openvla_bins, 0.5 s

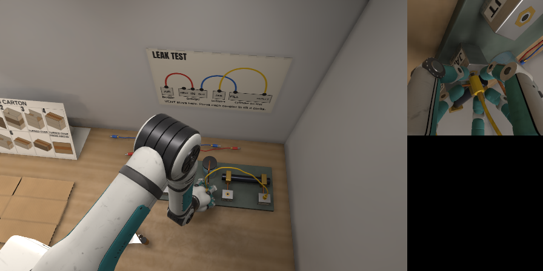R 11 242 1004, 34 -3 94, 40 -90 -18, 35, tips 0 -27 145, 24 -8 147, 10 23 144, -10 23 143, -24 -8 146. Base. Camera 1069, 0 -53 -85

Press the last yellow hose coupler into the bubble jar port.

130 122 121 92 110 114 59 128 135 128 128 128 128 132 127 130 124 126 131 128 128 128 128 128 128
